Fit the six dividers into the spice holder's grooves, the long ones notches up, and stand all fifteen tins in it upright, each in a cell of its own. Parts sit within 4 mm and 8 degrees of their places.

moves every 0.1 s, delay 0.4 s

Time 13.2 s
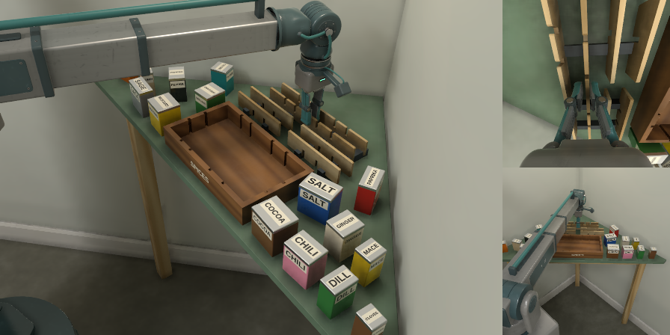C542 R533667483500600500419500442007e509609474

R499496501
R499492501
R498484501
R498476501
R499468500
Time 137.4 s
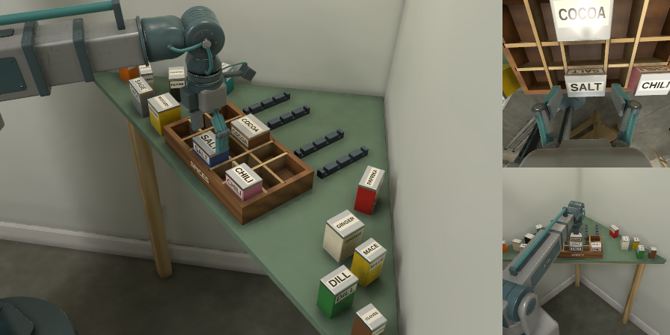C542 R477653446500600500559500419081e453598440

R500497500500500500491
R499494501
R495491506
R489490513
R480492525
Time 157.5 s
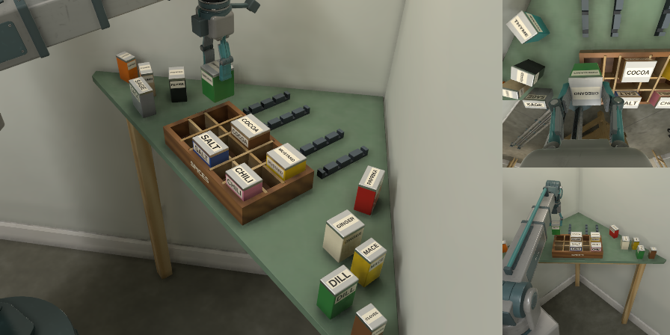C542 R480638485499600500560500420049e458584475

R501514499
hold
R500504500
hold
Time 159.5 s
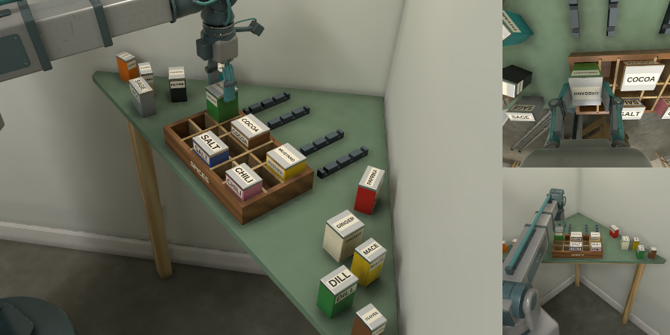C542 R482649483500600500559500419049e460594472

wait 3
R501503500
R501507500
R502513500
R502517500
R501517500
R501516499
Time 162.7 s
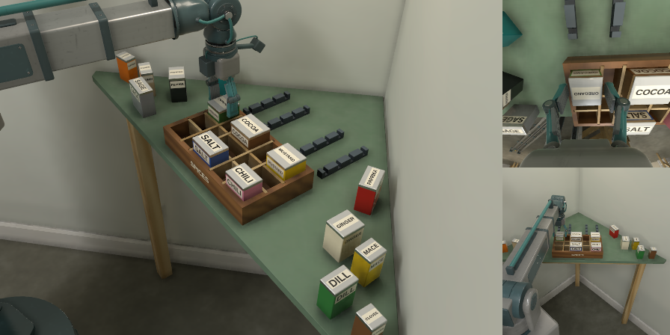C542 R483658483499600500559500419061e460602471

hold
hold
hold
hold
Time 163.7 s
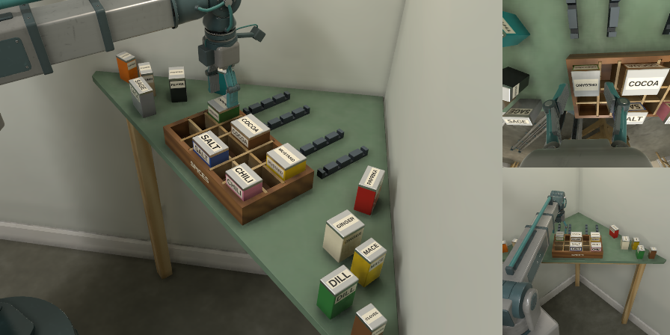C542 R483651483499600500559500419063e460596471

R454499520
R449499522500503500500
R445501523500503500500
R443503522500503500500
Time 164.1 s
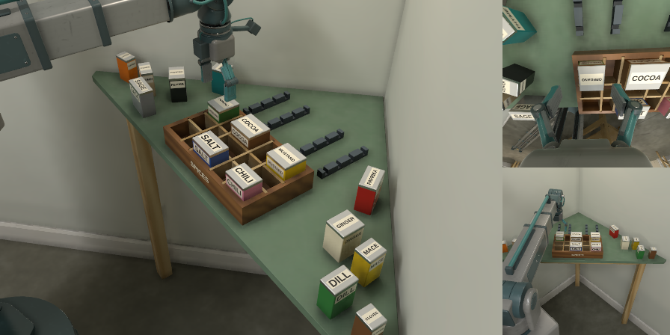C542 R479649485499600500559500419082e457594473

R443503521500503500500
R444502521500503500500
R446500521500503501500
R449499521
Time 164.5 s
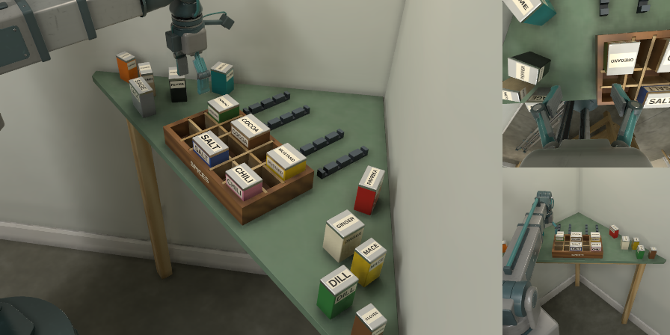C542 R463648491500600500556500417082e442593478

R456500519500502501500
R463502515
R475508510
R486513505
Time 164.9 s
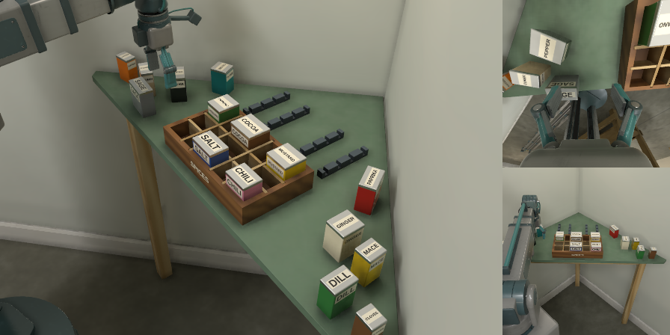C542 R445649498500600499553499415082e425594482

R495515502
R499513500
R500509500
hold
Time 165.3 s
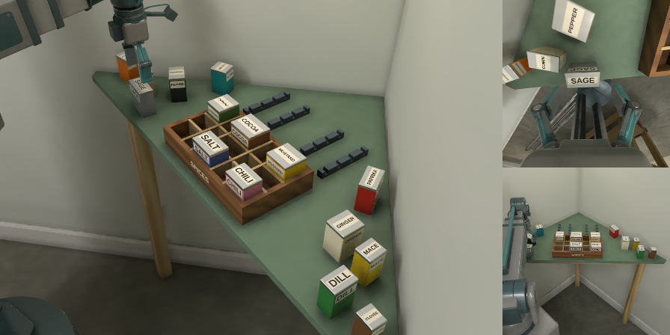C542 R432650503500600499552499415082e414595486

hold
R500500500
hold
hold
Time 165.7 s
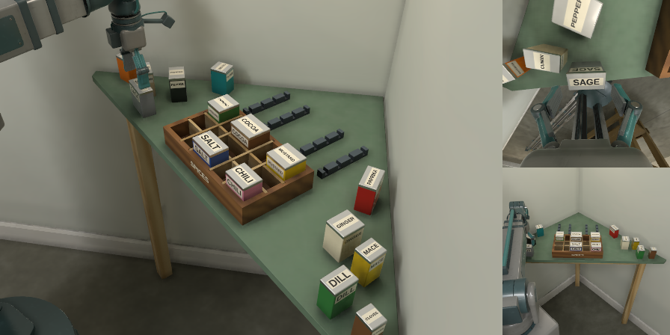C542 R431654504499600499552500415082e413599486

hold
R502503501
R503507502501501500500
R504514502
R503518501
R501518500
R500515500
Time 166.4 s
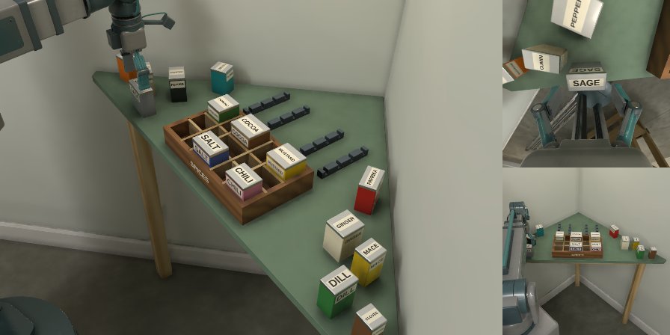C542 R431655504499600499552500415082e413599486

R500510500
hold
hold
hold
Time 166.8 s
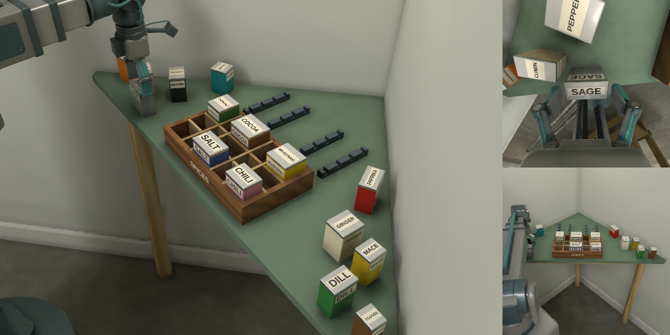C542 R432660504499600500551500414082e414603487

R500500500500500500460
R500500500500500500460
R500500500500500500460
R500500500500500500460
R500500500500500500460
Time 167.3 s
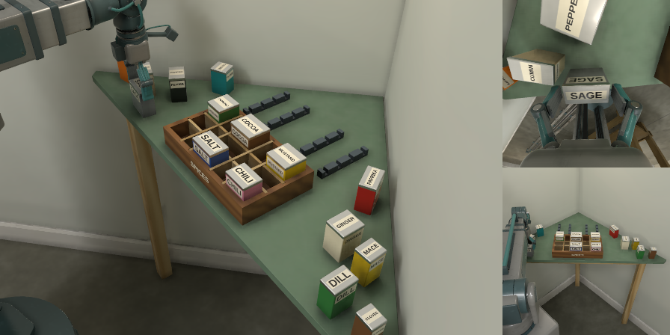C542 R432662504499600500551500414082e414605486

R500500500500500500490
R500500500500500500490
R500500500500500500490
hold
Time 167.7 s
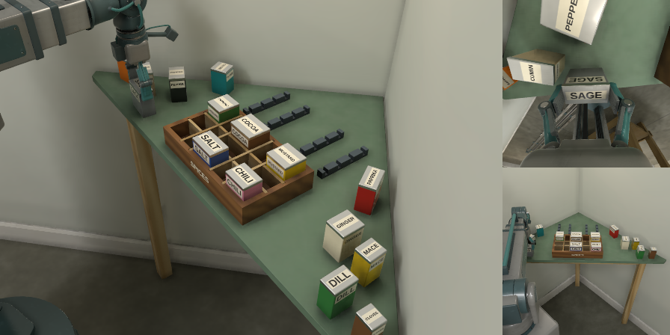C542 R432662504499600500551500414069e414605486

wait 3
R500496500
R500491500
R500483501
R501475501
R501465500
R501458499
R502454498
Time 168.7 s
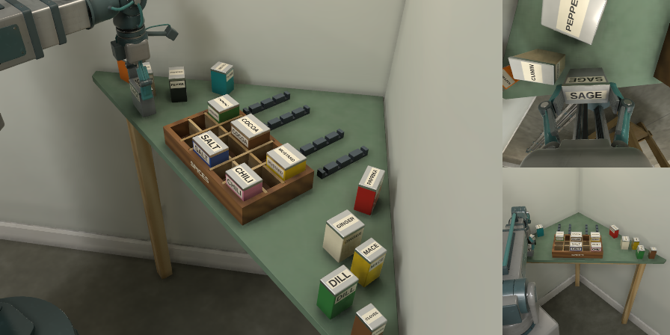C542 R432661504499600500551500414069e414604486

R505456496
R516468485500499500500
R528482474
R538493465500498500500
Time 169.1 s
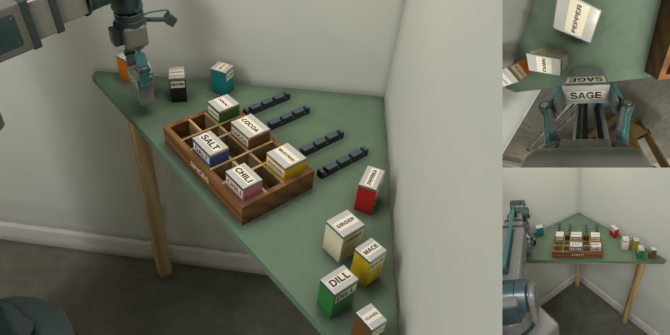C542 R432651505499600500551500414069e414596487

R542498461
R543500459499498499500
R543501458499498499500
R543500458499497499500
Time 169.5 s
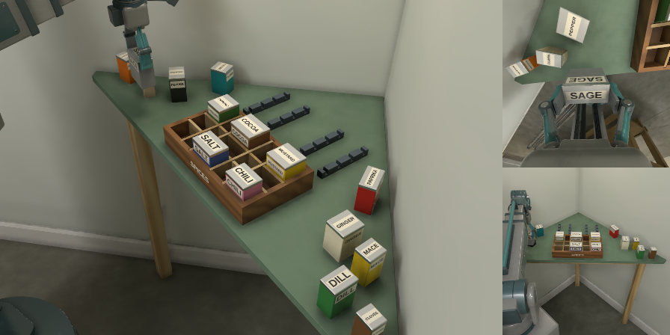C542 R436639501499600500552501414069e418586484

R543498458
R544497458499497500500
R544498457
R545499457500498500500
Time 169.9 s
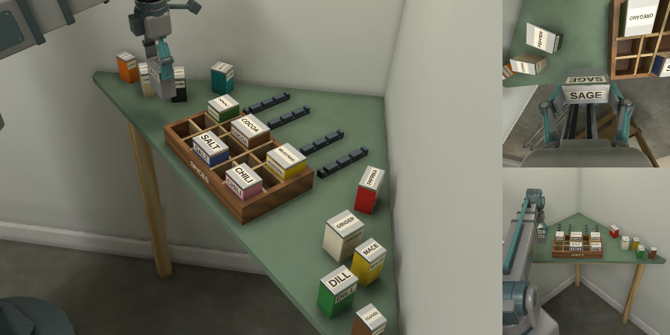C542 R451639486499600500554501416069e433586471

R545500458500498500500
R544500460500498499500
R541500462499498499500
R535501467
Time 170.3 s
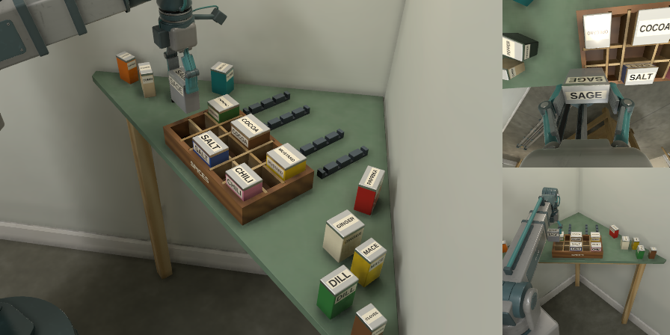C542 R464638474499600500556500417069e442585463

R529502473499499500500
R519508481
R511514488
R505519494
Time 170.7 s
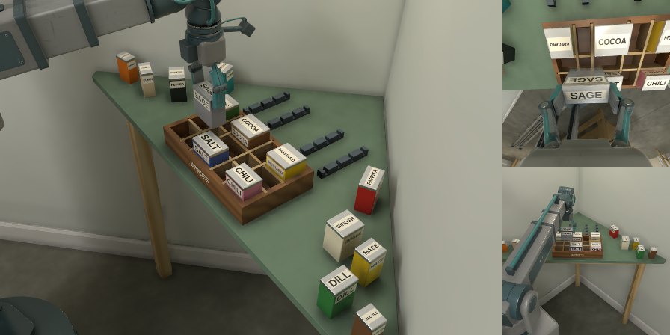C542 R478639461499600500558501418069e455585452

R502520498
R501518500
R500515500
hold
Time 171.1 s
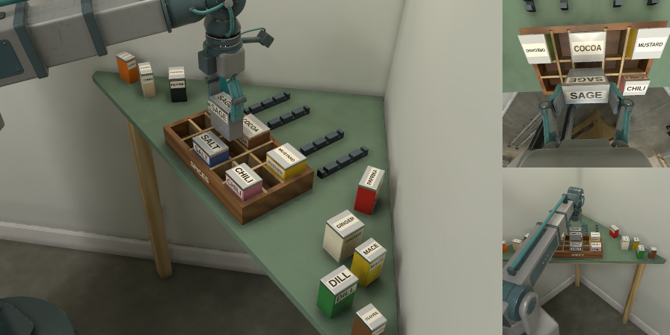C542 R486641454499600499559500419069e462587447

hold
hold
hold
R500500500
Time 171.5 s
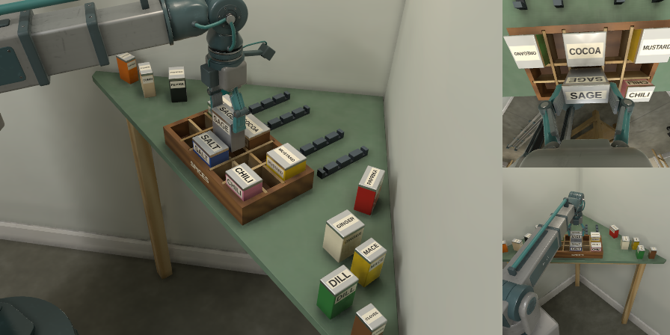C542 R486647453499600499559500419069e463592446

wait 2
R501501501
R501502501
R502503501
R502503501
R502503500
R501503500
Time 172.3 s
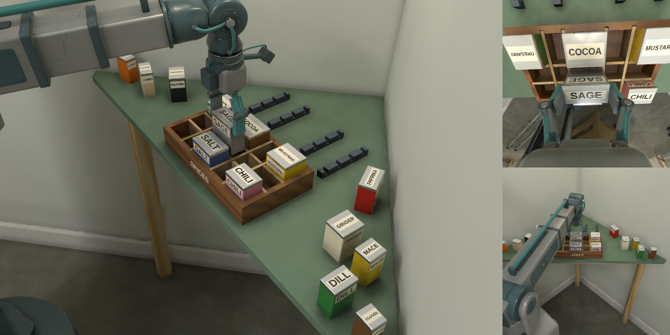C542 R486648453499600499559500419069e463593446

R501503500
R500503500
hold
hold
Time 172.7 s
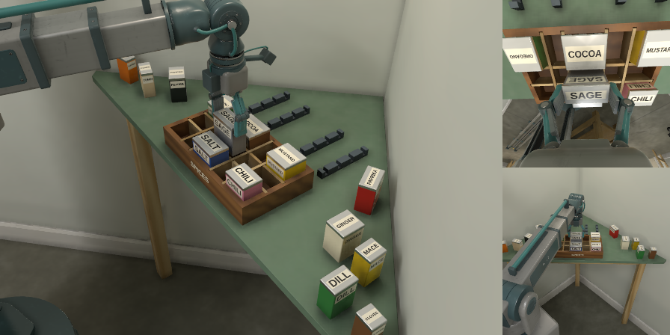C542 R487649454499600499559500419069e463594447

hold
R500500500
hold
hold
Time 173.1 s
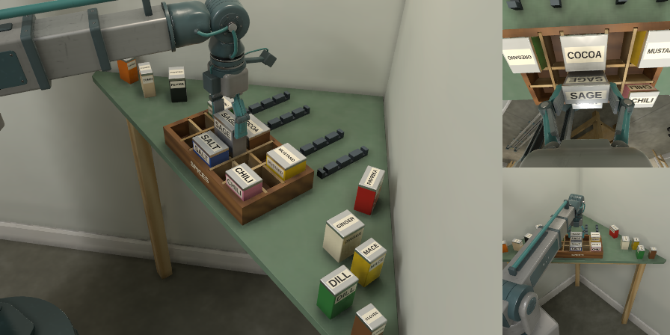C542 R487650453499600499559500419069e464595447

hold
R500503500
R500506500
R500511500
R500514500
R500516499
R499516499
R499515499
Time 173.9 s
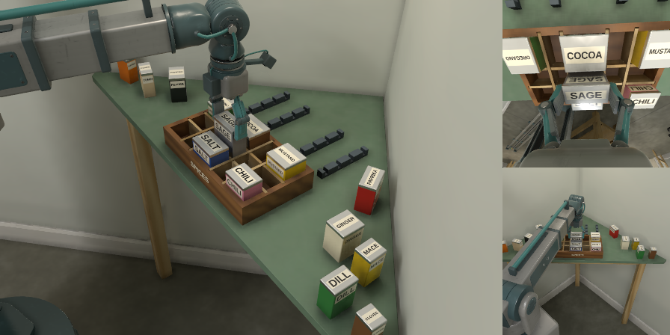C542 R487652454499600499559500419069e464596447

R499513500
R500510501
R500508501
hold
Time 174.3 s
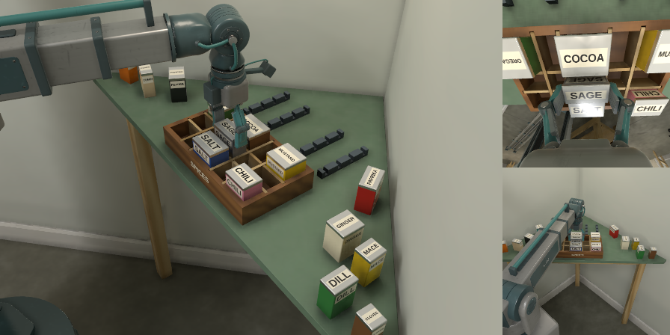C542 R487657453499600499559500419069e464600447

hold
hold
R500503501
hold
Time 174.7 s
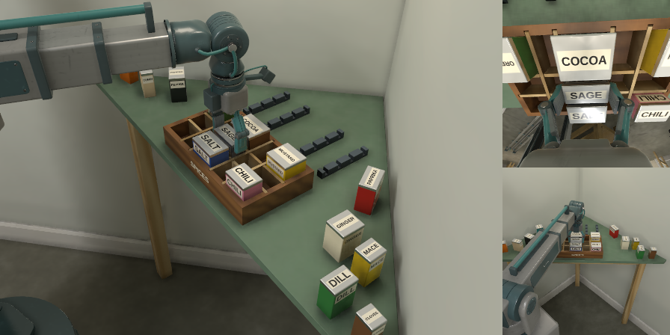C542 R487660453499600500559500419069e463603446

hold
hold
R500504501500500500514
R500504501500500500512
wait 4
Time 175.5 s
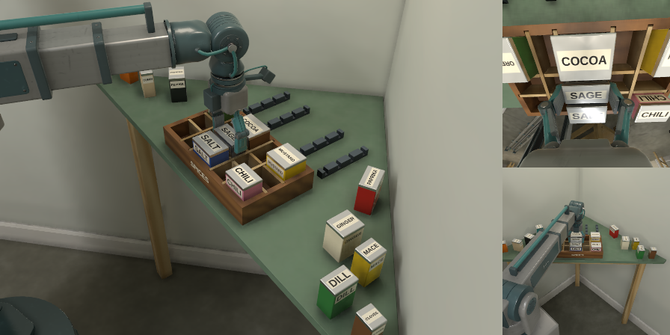C542 R487660454499600500559500419074e463604447

hold
hold
R500496500
R500492500
R500485500
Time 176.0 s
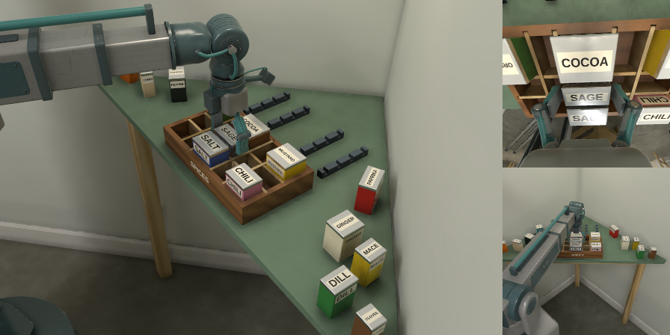C542 R487661454499600500559500419081e463604447

R500480500
R500480499
R499484499
R499491499
hold
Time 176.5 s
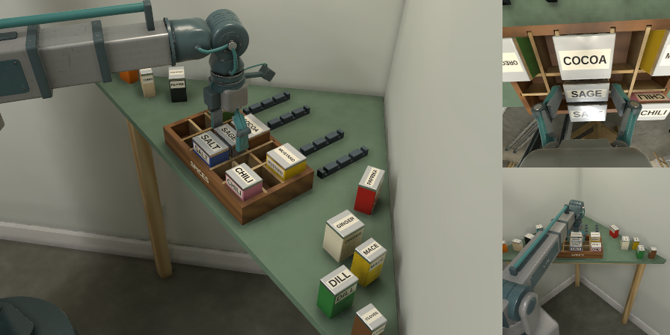C542 R487658454499600500559500419081e463602447

hold
hold
R500496499500500500476
R500493498
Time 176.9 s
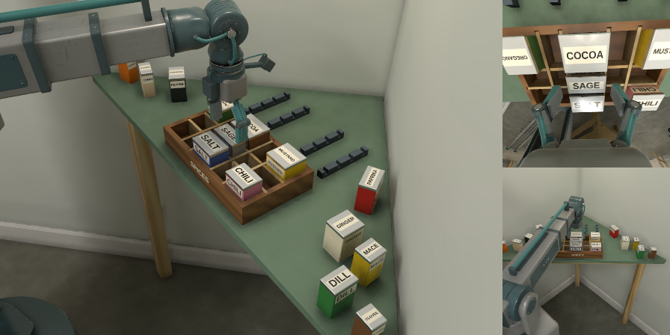C542 R487653453499600500559500419081e463597446

R505489494
R511488488
R520491479
R528494470
R534497462
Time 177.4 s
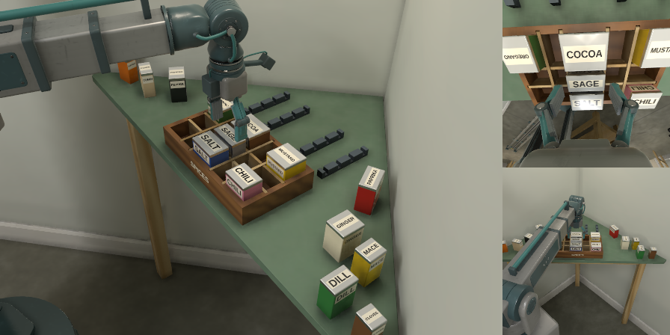C542 R487651453499600500559500419071e463596446

R537498456
R537500454
R536501454
R538501454500501499500
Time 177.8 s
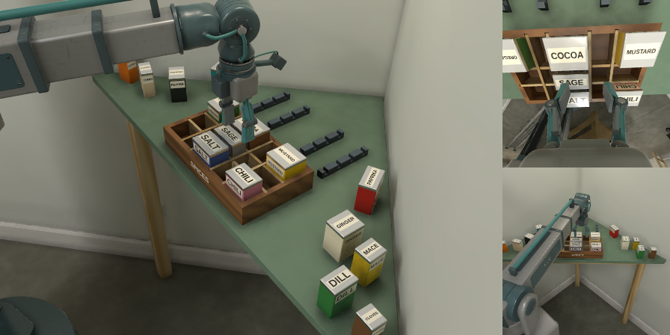C542 R493648446499600500559500419057e468593442

R539501454
R541501454
R540501454499501500500
R541501455
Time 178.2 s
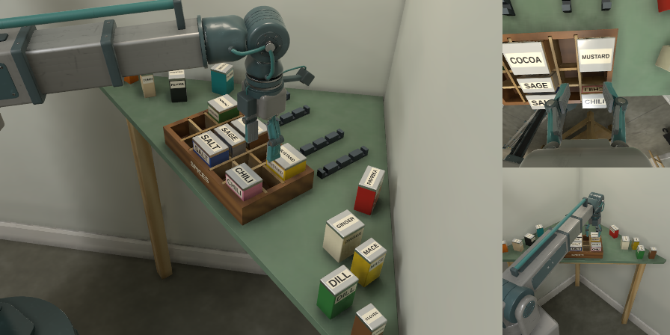C542 R505648432499600500559501419057e479593430

R540501455
R540500456
R538500458
R535499460
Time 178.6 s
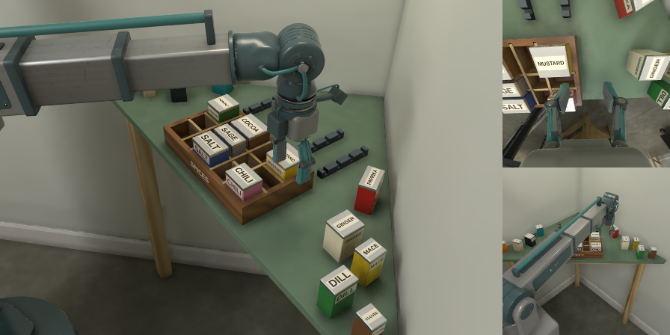C542 R520648415499600500558500418057e495593414

R531499465
R524504473
R516511483500501500500
R509514491
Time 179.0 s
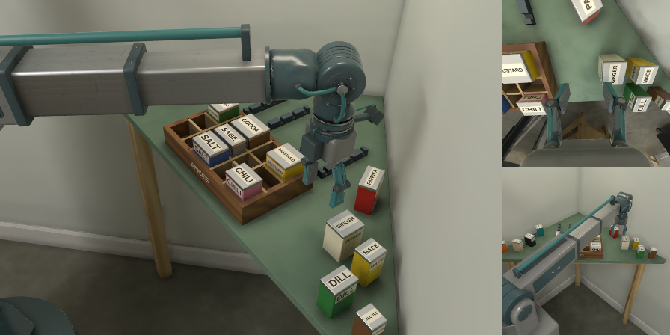C542 R531649403499600500557500418057e505593405

R504513497
hold
hold
hold
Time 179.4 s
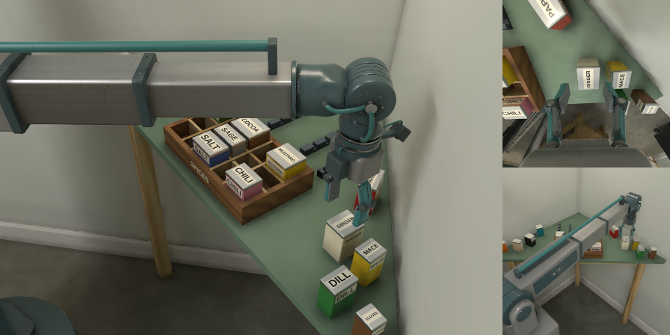C542 R539650394499600500557500418057e514594397

R500501500
hold
hold
hold
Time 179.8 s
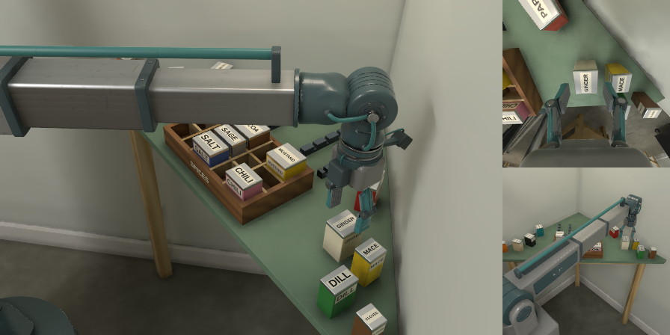C542 R539653394499600500557500418057e515597396

R500504501
R501508502500499500500
R501515503
R501519503
R501519502
R500515501
hold
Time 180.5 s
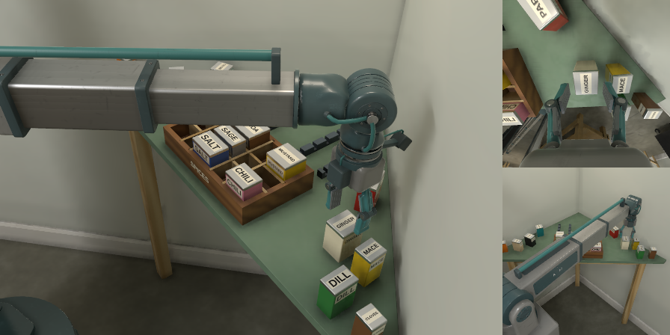C542 R539654394499600500557500418057e515598396

hold
R500501500
hold
hold
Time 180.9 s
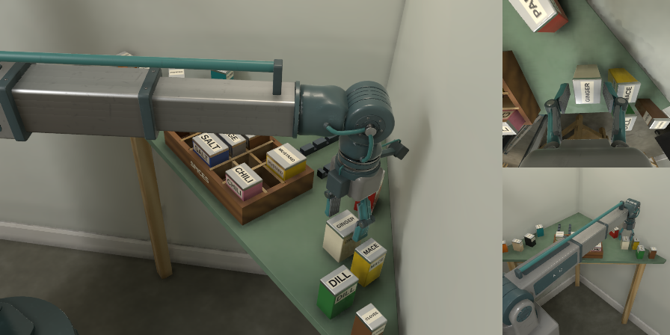C542 R540660395499600500557500418057e515603397

R500500500500500500460
R500500500500500500460
R500500500500500500460
R500500500500500500460
R500500500500500500460
R500500500500500500490
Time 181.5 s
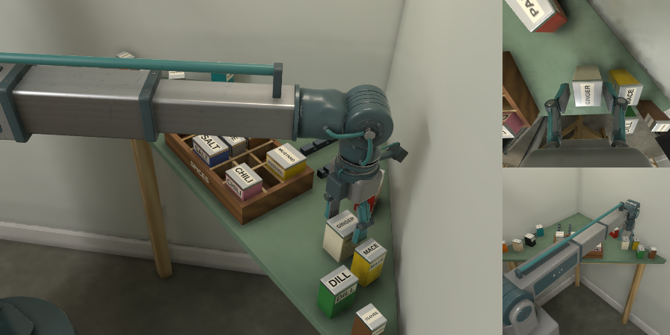C542 R540661395499600500557500418057e515604397

R500500500500500500490
R500500500500500500490
hold
hold
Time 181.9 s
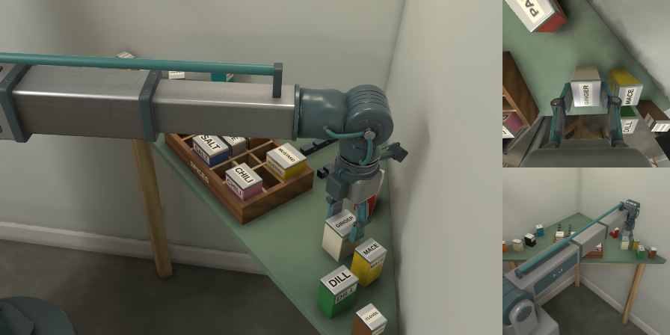C542 R540661395499600500557500418044e515604397

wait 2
R500497500
R500492500
R500482500
R499472500
R499460500
R499453501
R497451503500502500500
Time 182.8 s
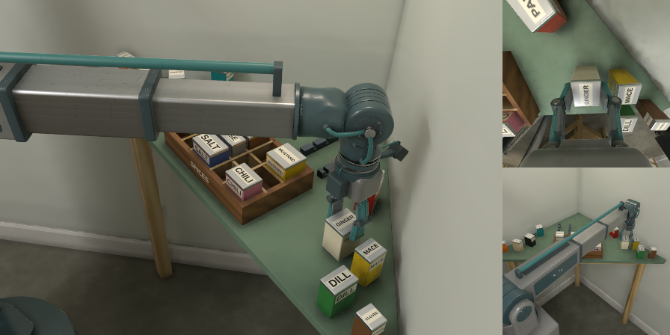C542 R540659395499600500557500418044e515603397

R493455506500504500500
R482468517500511500500
R470481528500517500500
R460492537500523500500
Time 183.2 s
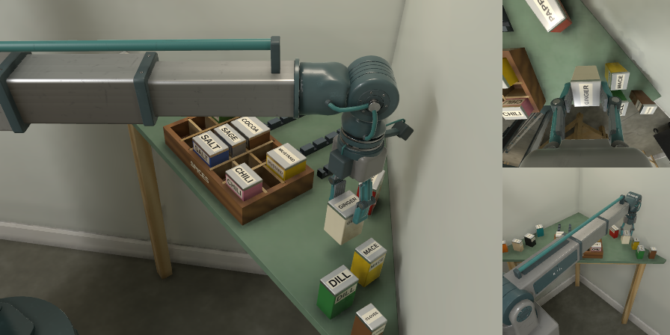C542 R539647395500600500557500418044e515594397

R455496540500525500500
R454499542500525500500
R454500543501525500500
R454501544501525500500
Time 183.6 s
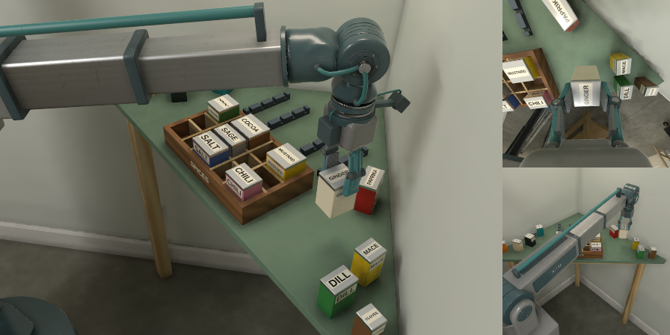C542 R533637401500600500547500411044e510583400

R454501544501525500500
R454501543500525501500
R455500543500525501500
R456499542500525501500
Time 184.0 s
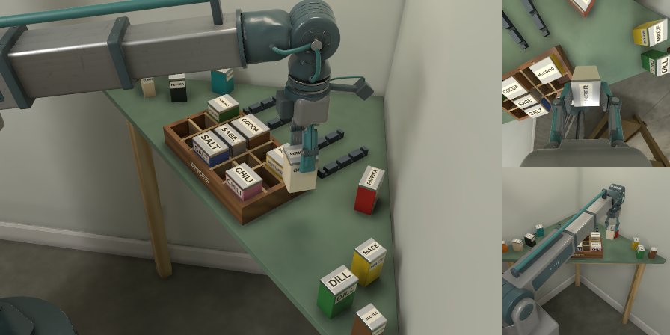C542 R519636414500600500520500402044e496583412

R457498540500526500500
R458498541500526500500
R459500542501525500500
R459500541501525500500
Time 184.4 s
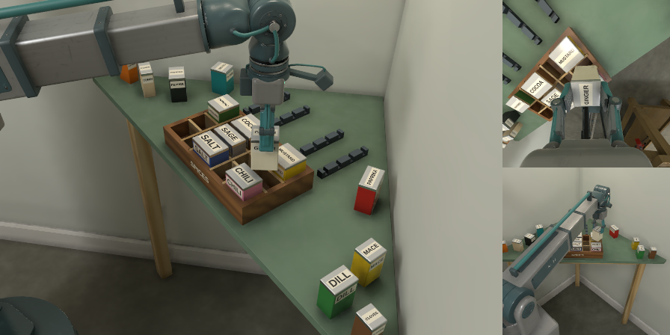C542 R504637428499600500492500400044e481583424

R458500540501525500500
R457500539500525500500
R456502540500525500500
R456502541500525500500
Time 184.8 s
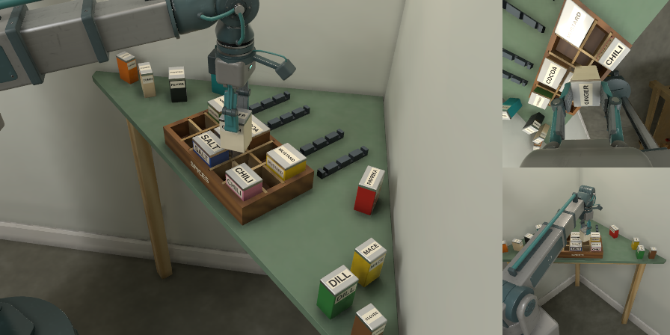C542 R489637444500600500461500408044e464584438

R457502540501525500500
R462501535501522501500
R469502529501519501500
R479507519500513501500
